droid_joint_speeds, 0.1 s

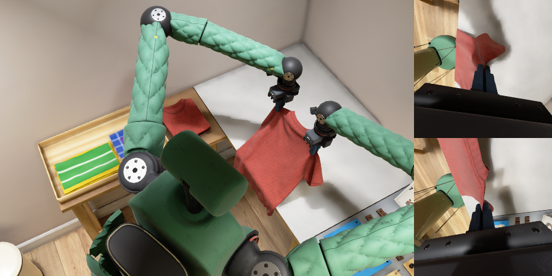R joints 111 36 -112 119 106 -73 8, 624 -54 251, -10 4 -99, 93 -35 -11, 3. L joints 114 41 -119 111 -73 77 -48, 705 164 251, -11 4 -99, 93 -35 -11, 3. Torso joints 698. Base. Camera -273 -394 1620, 41 41 -82, 67 -74 -4

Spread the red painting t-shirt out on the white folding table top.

[-0.09, 0.03, -0.05, -0.21, 0.08, 0.03, -0.27, 0.96, -0.12, -0.17, 0.01, -0.28, 0.09, 0.08, -0.12, 0.99, 0.007, 0.000, 0.000, 0.00]
